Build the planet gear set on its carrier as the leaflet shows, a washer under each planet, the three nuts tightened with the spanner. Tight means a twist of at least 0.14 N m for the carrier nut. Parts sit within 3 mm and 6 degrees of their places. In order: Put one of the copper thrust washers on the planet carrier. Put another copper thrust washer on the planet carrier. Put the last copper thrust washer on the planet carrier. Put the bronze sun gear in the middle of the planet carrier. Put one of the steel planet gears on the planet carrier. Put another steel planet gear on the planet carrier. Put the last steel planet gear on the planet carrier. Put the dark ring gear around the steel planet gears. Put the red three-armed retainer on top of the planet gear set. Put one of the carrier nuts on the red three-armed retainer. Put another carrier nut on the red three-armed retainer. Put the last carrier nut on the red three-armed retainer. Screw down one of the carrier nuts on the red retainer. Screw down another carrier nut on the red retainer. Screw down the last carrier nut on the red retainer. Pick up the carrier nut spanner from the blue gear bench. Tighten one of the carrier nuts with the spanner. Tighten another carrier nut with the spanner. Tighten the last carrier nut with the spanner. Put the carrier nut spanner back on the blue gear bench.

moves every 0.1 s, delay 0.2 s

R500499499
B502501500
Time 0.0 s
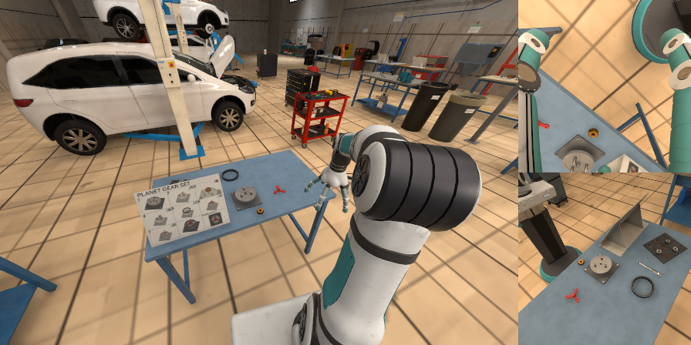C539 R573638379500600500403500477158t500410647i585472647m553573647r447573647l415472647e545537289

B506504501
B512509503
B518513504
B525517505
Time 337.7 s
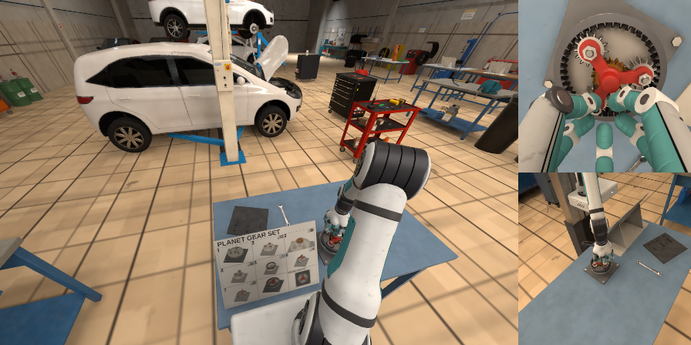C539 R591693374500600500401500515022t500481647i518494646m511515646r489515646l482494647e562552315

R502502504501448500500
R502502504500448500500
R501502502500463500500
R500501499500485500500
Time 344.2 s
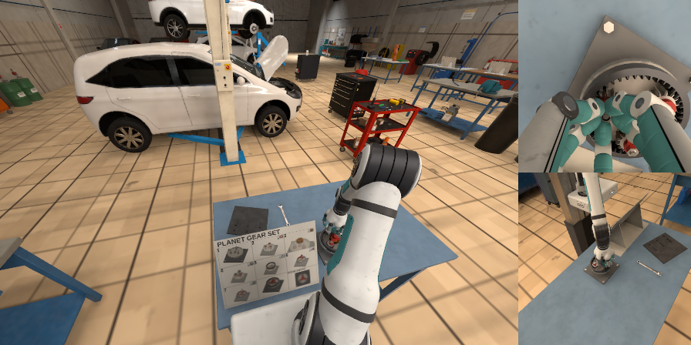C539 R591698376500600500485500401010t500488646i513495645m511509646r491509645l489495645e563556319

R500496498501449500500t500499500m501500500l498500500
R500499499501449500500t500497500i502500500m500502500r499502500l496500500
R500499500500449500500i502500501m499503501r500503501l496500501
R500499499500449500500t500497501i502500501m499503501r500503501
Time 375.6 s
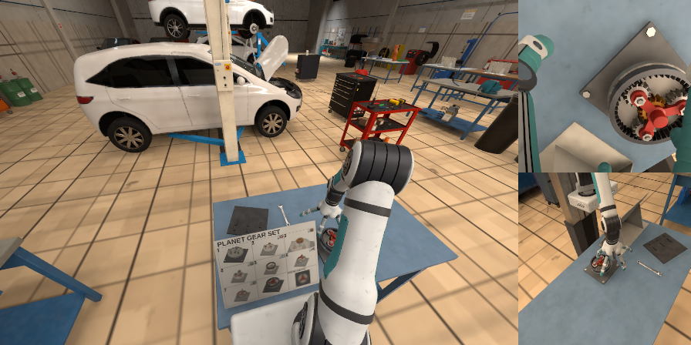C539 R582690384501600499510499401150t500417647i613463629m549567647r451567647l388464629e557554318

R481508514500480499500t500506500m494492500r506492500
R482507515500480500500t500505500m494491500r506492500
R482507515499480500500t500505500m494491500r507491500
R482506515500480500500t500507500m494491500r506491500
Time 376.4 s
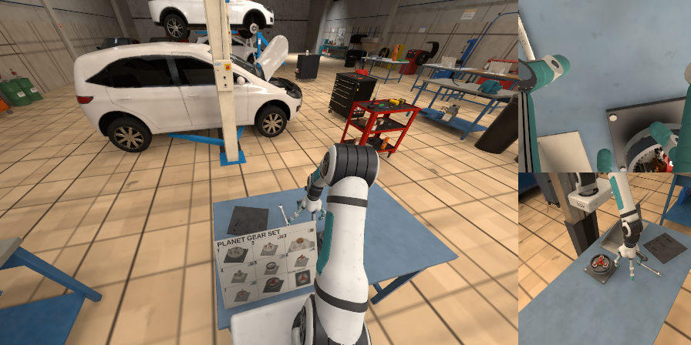C539 R565698398503600499569497428100t500438647i612463629m533545647r467545647l387463629e549562330

R481506515500480499500t500508500m494493500r506493500
R481506514500480499500t500509500m494491498r506492498
R481507514500480500500t500510499m493491494r507491494
R481508514500480500500t500511495m493491490r507491490
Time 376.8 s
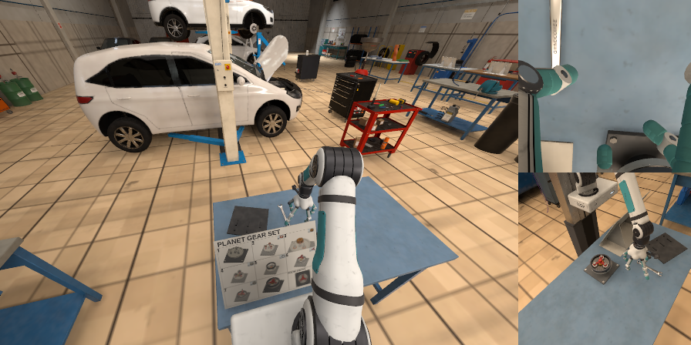C539 R557701405504600499586496449086t500447647i612463629m530541647r471541647l387463629e546566334

R482507515500480500500t500511491m494492489r506491489
R483507514500480500500t500511488m497496494r503496494
R483506512500480500500t500510491m497496496r503496496
R484506511500480500500t500509495m497495498r503495498
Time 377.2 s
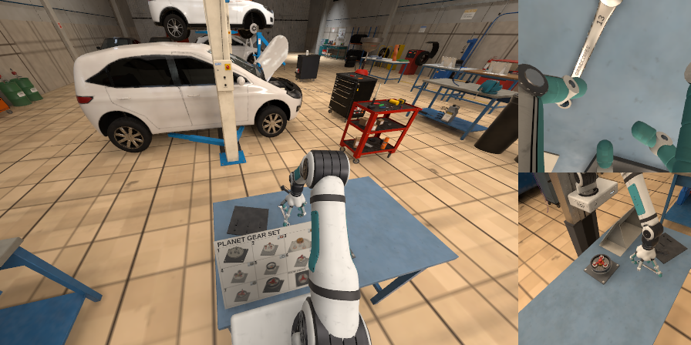C539 R549704411505600500597495478057t500461642i612463629m521529637r480529637l387463629e542571338

R486506510500480500500m495493498r505493498
R488506509500481500500t500505500m494492499
R488507509500488500500t500504500m497496500r503495500
R487509509500494500500t500504500m497496500r503496500
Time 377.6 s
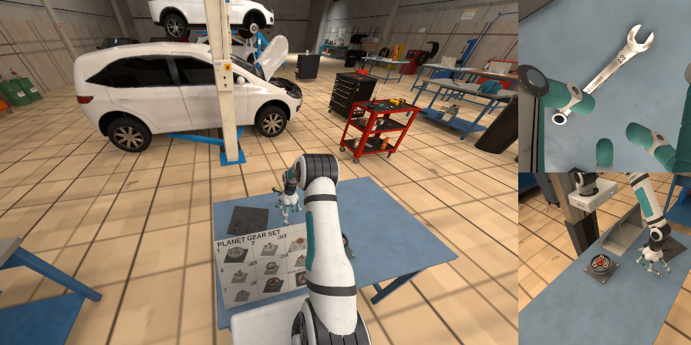C539 R541708417505600501599495512038t500473633i612463629m516522633r484522633l387463629e538576342

R491510506t500504500m498497500r503496500
R497509502t500502499m499499499r501499499l501500501
Rt500503498i497501502m499498498r501499498l502501503
R501500499t500502500i500500499m499499500r501499500l499500500
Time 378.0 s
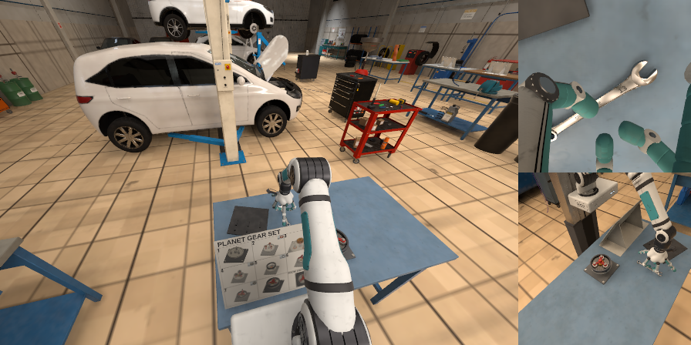C539 R537711421505600500598495521027t500478633i612463629m512517633r487517633l387463629e536580344

Rt500501500i500501500m499499500r501499500l501500501
Rt500501499i497501503m499498499r501498499l504501503
Rt500500501i501499499m500500501r500500501l500500499
Rt500502500i499500501m499499500r501499500l498500498
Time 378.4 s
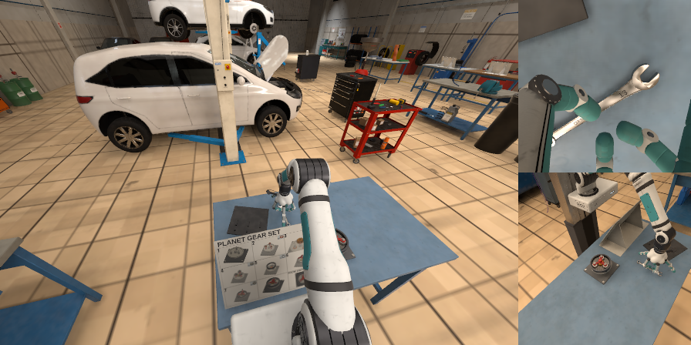C539 R537713421505600501598495521023t500480632i611464630m511516632r488516632l388463629e536581345

R501499499t500500501i503499497m500501501r500500501l494498495
Rl496499497
Rl496499496
R501499499l497499497
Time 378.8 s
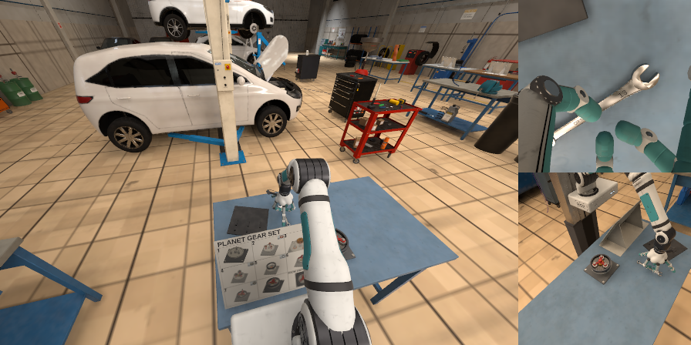C539 R537713421505600501598495521021t500481632i611464631m511515632r489515632l392465633e536581344

hold
hold
R501507500
R501515501
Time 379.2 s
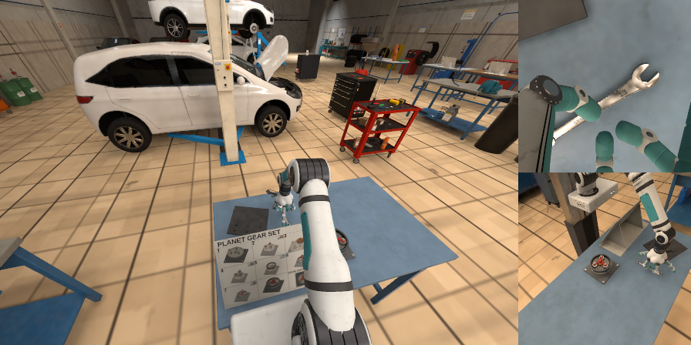C539 R537713421505600501598495521022t500481632i613463629m511516632r489515633l388464629e536581344

R500517500
R500514499
R501510499501499500500
R501507499
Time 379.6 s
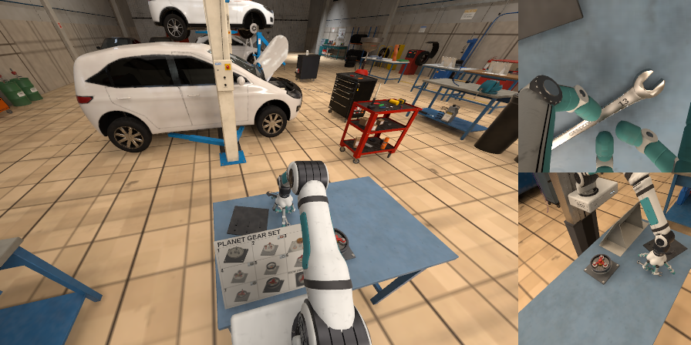C539 R537718421505600501598495521022t500481632i613463629m511516632r489515633l387463629e536585346

R500503499500500500500
hold
hold
R501501499t500500502m500498500r501499500
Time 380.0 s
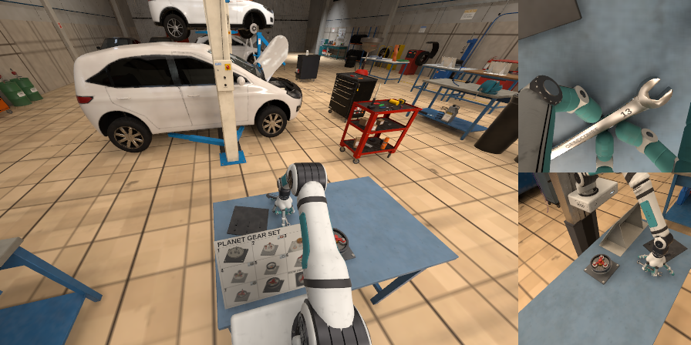C539 R537721421505600501597495522022t500482631i613463629m511516632r489515633l387463629e536587348

Rt500503502m498496500r503496500
Rm497496500
Rt500503501m497496500r503496500
R501501498t500504501m497496500r503496500
R501498498t500500499i499500501m499499499r501499499
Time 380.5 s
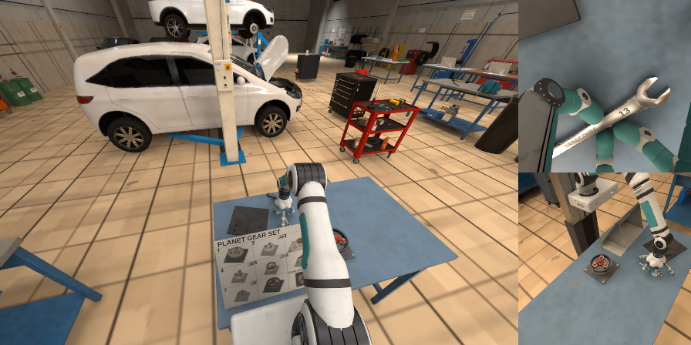C539 R537721422505600501598495522015t500485632i613463629m510513633r491513633l387463629e536587348

R502495498t500502498i498501503m499498497r501498497l504501503
R501493498i496501504l506502505
R501490499t500504498i494502505m499497498r501497498l506502505
R500490500i494502505m499497499l505502504
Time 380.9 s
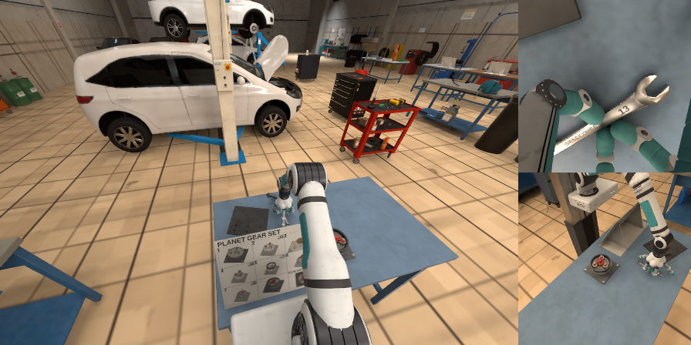C539 R537720421505600501598495522012t500486632i612464630m508512632r492511632l390464631e536586347

R501492500t500505497i494502505m499497499r502496499l506502504
Rt500506496i494502505m499496499r502496498l506502504
Ri494502504m498496498l505502504
Rt500507495i495502503m498495498r502495497l504501503
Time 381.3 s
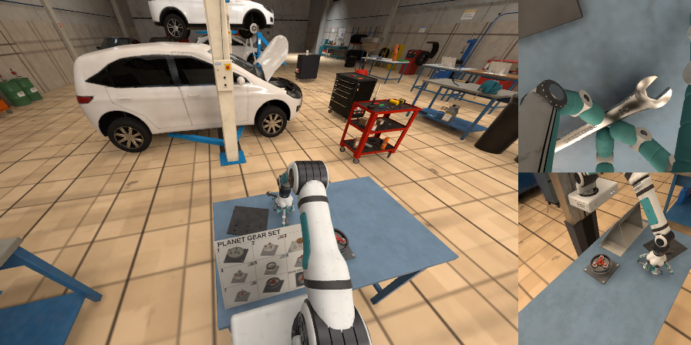C539 R537717421505600501598495522011t500486632i606466635m507511632r493511632l396466636e536584346

Rt500508494i495502503m498495497r502495496l506502504
R500497499i494502504r503494496l507502504
R500488499i493502504l507502504
R500479499r502495496l506502503
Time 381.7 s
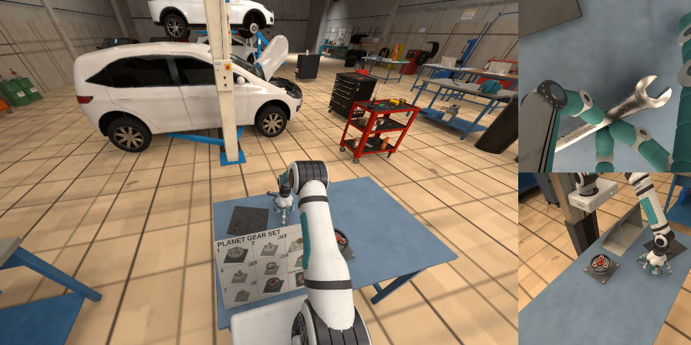C539 R537717421505600501598495522010t500486633i599468640m507510632r493510632l402468640e536584346

R500473498
R500472498t500509493i497501501m499495498r502495497l503501501
R500471500
R500472500
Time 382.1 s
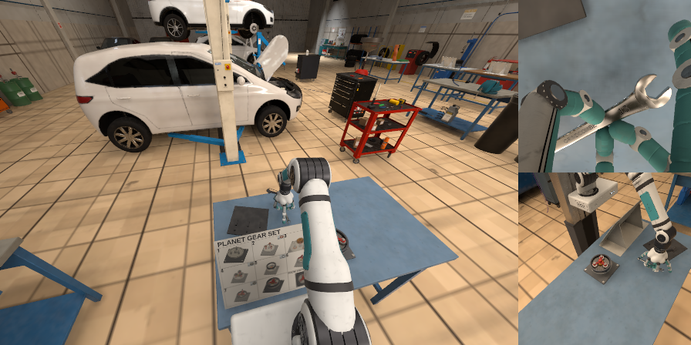C539 R537709421505600501598495522009t500486633i592470644m507510632r493510632l409471644e536579343

R501472500
R501473499
R501478499
R501484499t500509491i499500501r501495497
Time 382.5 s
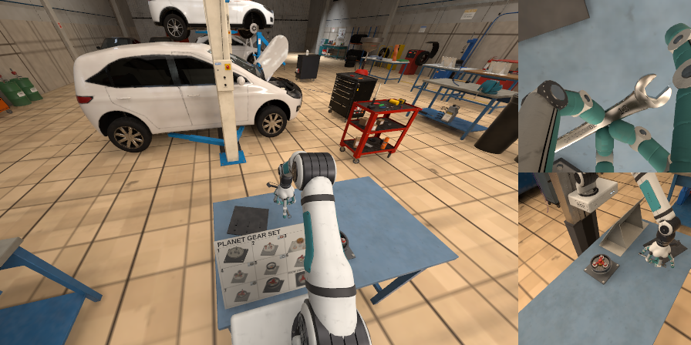C539 R537696421505600501597495522009t500486633i590471645m507510632r493510632l411471645e536571338

R501492499
hold
hold
Rm500496499
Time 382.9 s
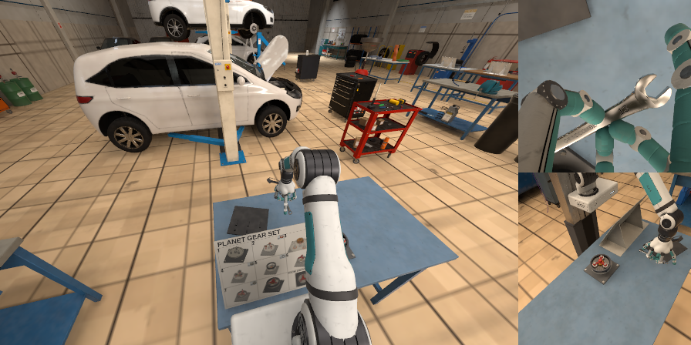C539 R537691421505600501598495522009t500486633i589471645m507510632r493510632l411471645e536569337

B498494500
B495483500
B491471500
B488461499
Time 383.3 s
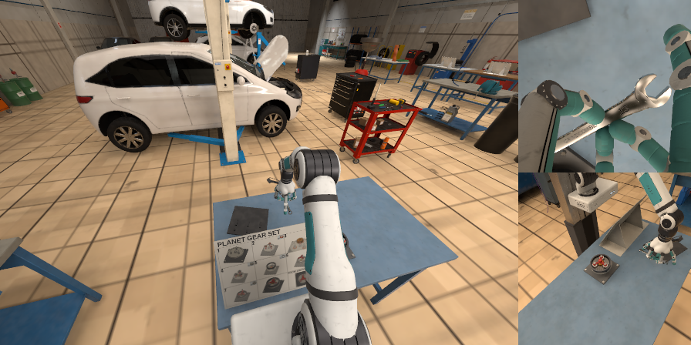C539 R538691421505600501598494522010t500486633i589471646m507510632r493510632l411471645e537569337

B486453499
B485448500
B484446500
B485447499
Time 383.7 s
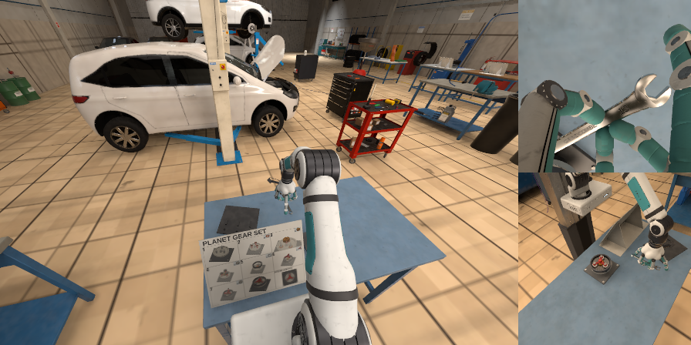C539 R538691421505600501598495521010t500486633i589471646m507510632r493510633l411471645e540569337

Rt500510491m501495499r500495497 B486450499
B487457500
B489465500
B493476499
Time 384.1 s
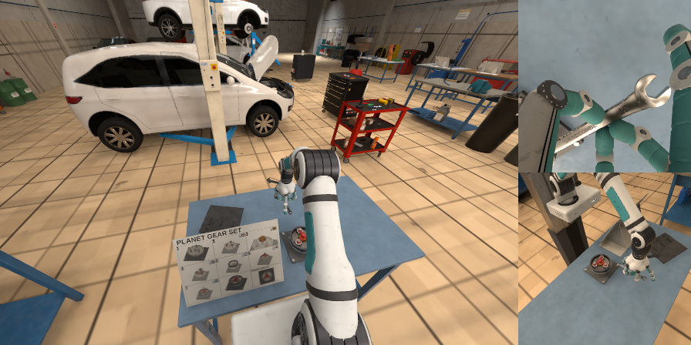C539 R537691421505600501598495522010t500486633i589471646m507510633r493510633l411471645e537569337

B496488500
hold
hold
hold
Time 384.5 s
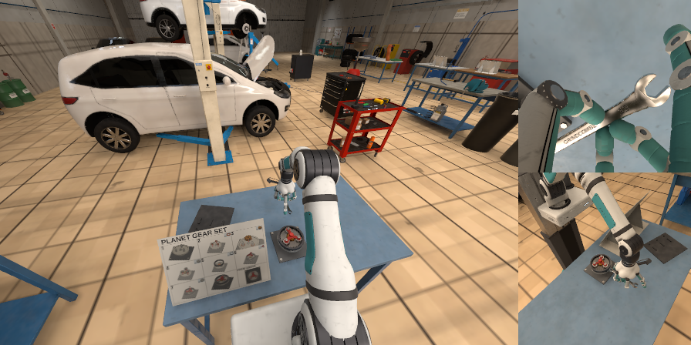C539 R536691422505600501598495522010t500486633i589471646m508510633r493510633l411471645e534570337

hold
hold
Rt500509491m502496499r499495498
R500499499t500508493r498496499
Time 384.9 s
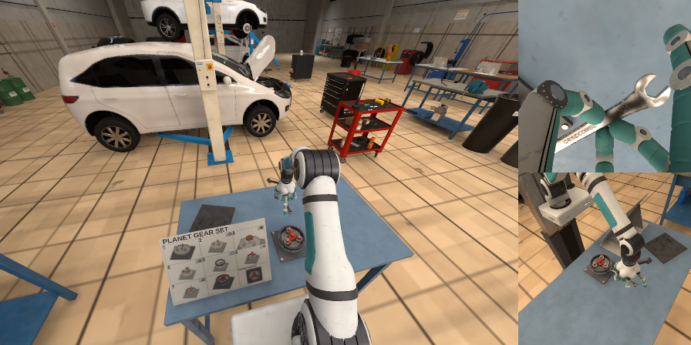C539 R537691421505600501598495522010t500486633i589471646m508510633r493510633l411471645e536569337

Rm502497500
Rt500507494
hold
Rm501497499r499497498
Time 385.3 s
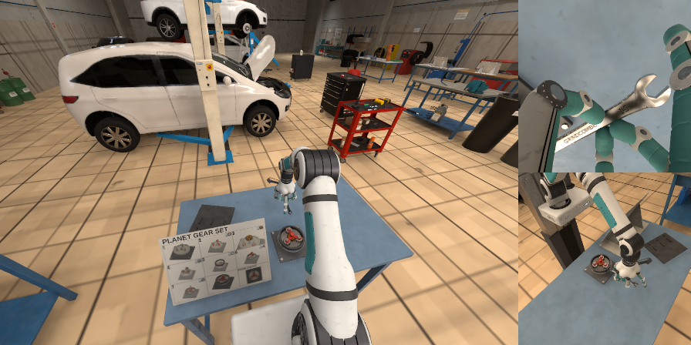C539 R537691421505600501598495522010t500486633i589471646m508510633r493510633l411471645e536569337

hold
Rt500506494
R500498499
R500494499r499497499
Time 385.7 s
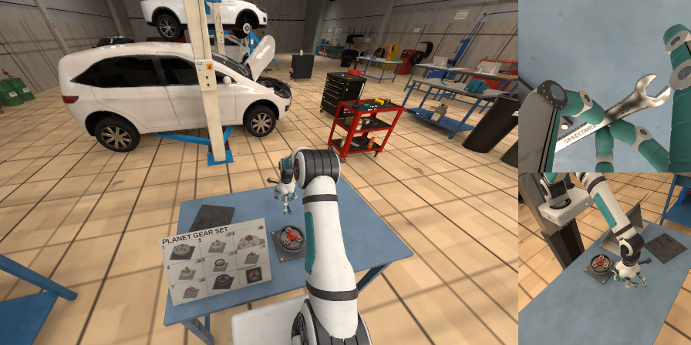C539 R537691421505600501598495522010t500486633i589471646m508511633r492510633l411471645e536569337

R500490498500498500500t500506495
R500491498500491500500
R500496498499484501500
R500500498499481501500
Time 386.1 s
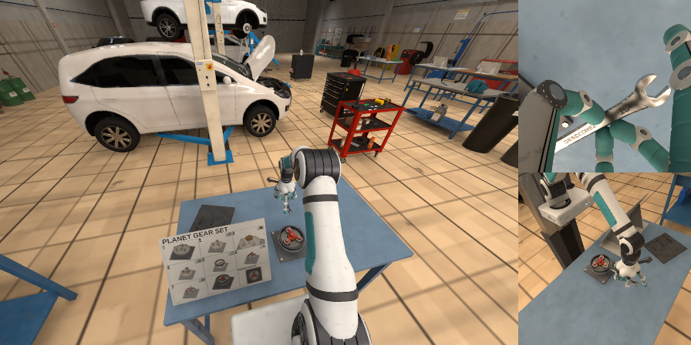C539 R537689421505600501597495523011t500486633i589471646m508511633r492510633l411471645e536568336

R500501498500481500500
R500500498500481500500
R500500498499480501500
R500501498499480501500
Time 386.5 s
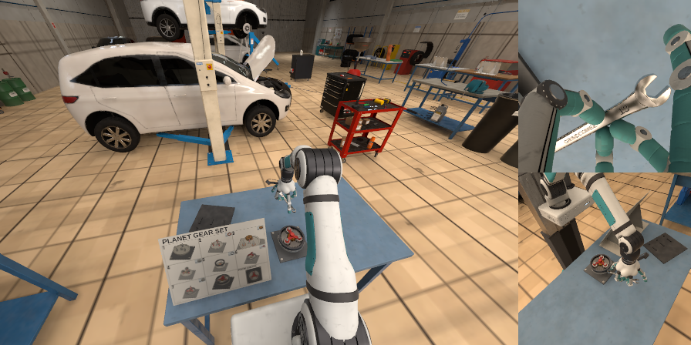C539 R537688421504600502588495548011t500486633i589471646m508511633r492510633l411471645e536567335

R500501498499481501500
R500501498500481501500
R500501498500481500500
R500501498499481500500
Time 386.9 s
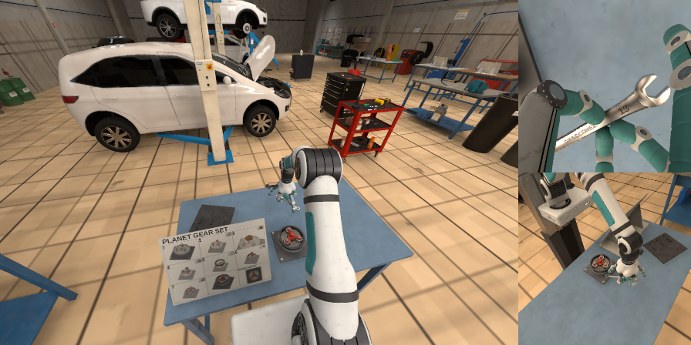C539 R536689420503600501570497572011t500486633i589471646m508511633r492510633l411471645e536568336

R500501498499481501500
R500501498500481501500
R500501497500481500500
R500501498500481500500
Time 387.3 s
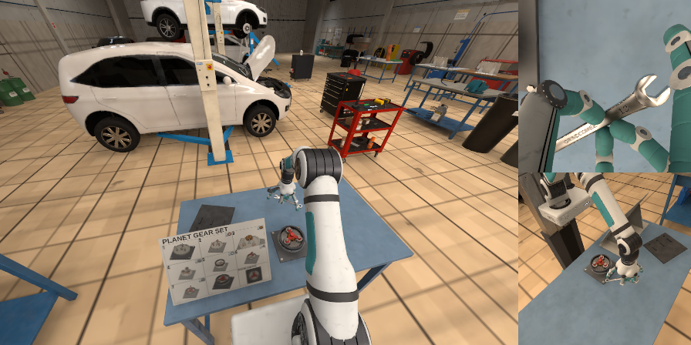C539 R536690420501600501546498589011t500486633i589471646m508511633r492510633l411471645e537568336

R500501498499481501500
R500501498499481501500
R499501499500481500500
R499502498500481500500
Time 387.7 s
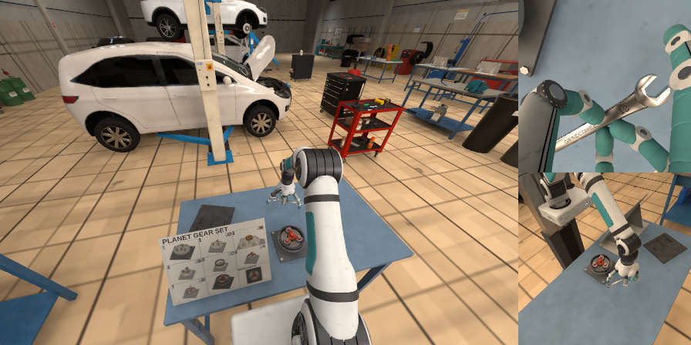C539 R536691419500600501514499599011t500486633i589471646m508511633r492510633l411471645e537568336

R499502498499481500500
R499501498499481499500
R499501498499481499500
R500501498500481500500
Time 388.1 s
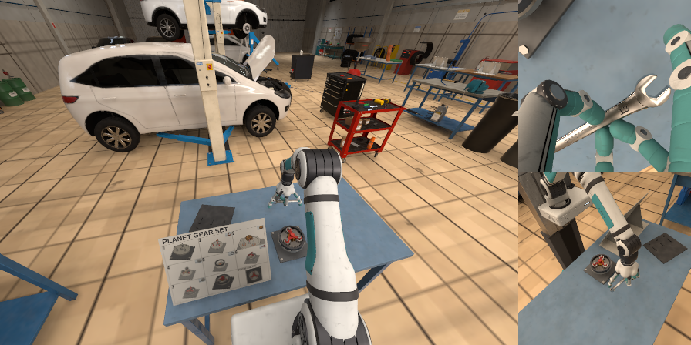C539 R535692419500600500489500599011t500486633i589471646m508511633r492510633l411471645e537569337

R500501498500481500500
R500501498499481499500
R499501499499480499500
R499501498500480500500
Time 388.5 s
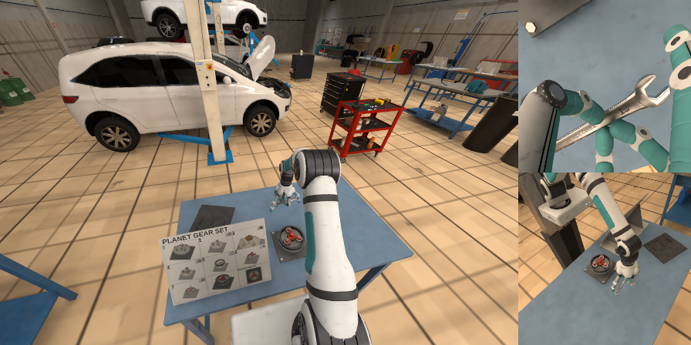C539 R534693419501600499457501590011t500486633i589471646m508511633r492510633l411471645e536570337

R499501497500481500500
R500501498499481500500
R500501498499481499500
R500501498500481499500
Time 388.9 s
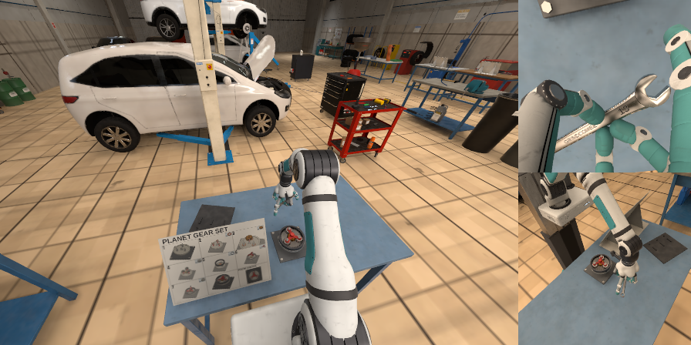C539 R534694418502600499435502576011t500486633i589471646m508511633r492510633l411471645e536570337

R499501498500481500500
R499501498499481500500
R499501498499481500500
R500502498500481499500
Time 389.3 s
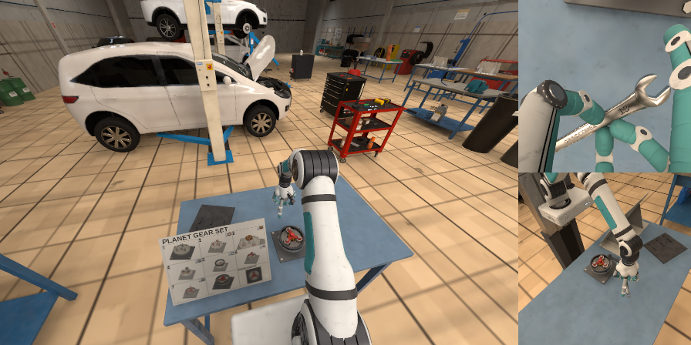C539 R534695418503600499415503553011t500486633i589471646m508511633r492510633l411471645e535570337

R500502498500481499500
R500501498500481499500
R500501498501481500500
R499501498501481500500
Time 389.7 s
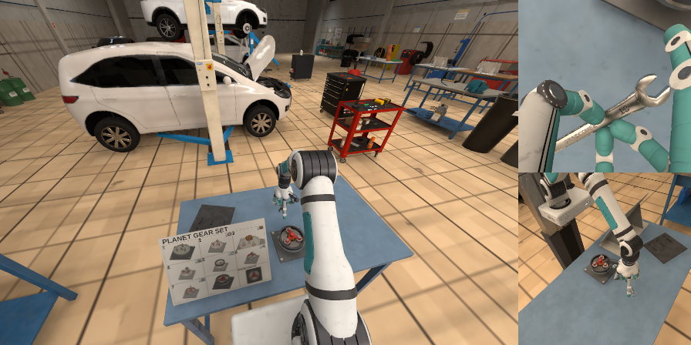C539 R533696417505600499403505522011t500486633i589471646m508511633r492510633l411471645e535570338

R499501497500481499500
R499501498500481499500
R500501498501481499500
R500501498501481499500
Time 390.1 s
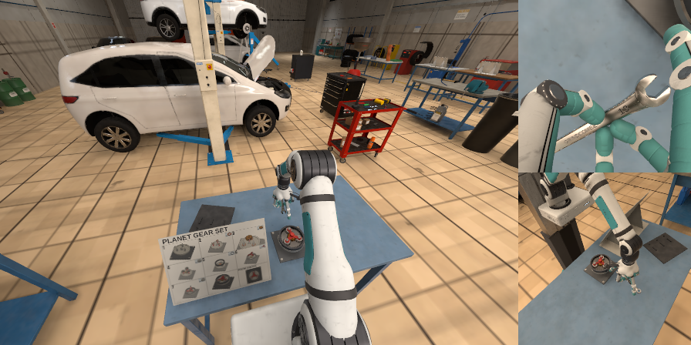C539 R533697417506600501400506493011t500486633i589471646m508511633r492510633l411471645e534570337

R500501498500481500500
R500501498500481500500
R500501498500482499500
R500500498501489499500
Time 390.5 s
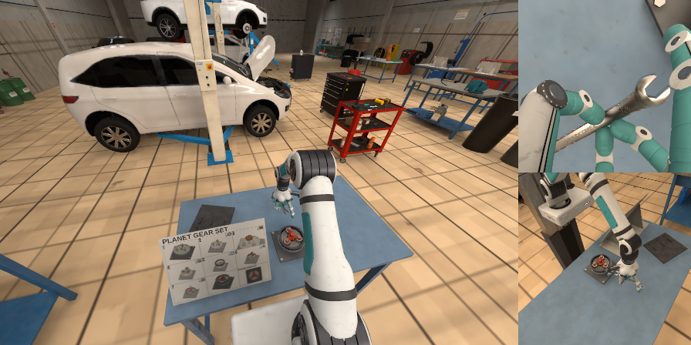C539 R532698416506600503406506468011t500486633i589471646m508511633r492510633l411471645e534569337

hold
hold
hold
R500501498500492500500
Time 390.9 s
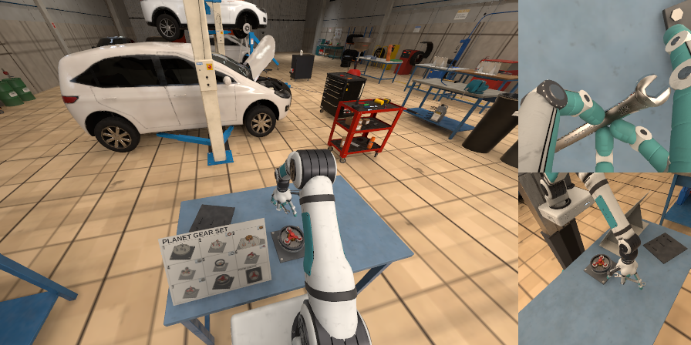C539 R532699416506600505413508452011t500486633i589471646m508511633r492510633l411471645e534569336

R499502498500483500500
R499503498500480500500
R499503498500481499500
R499503497500481499500
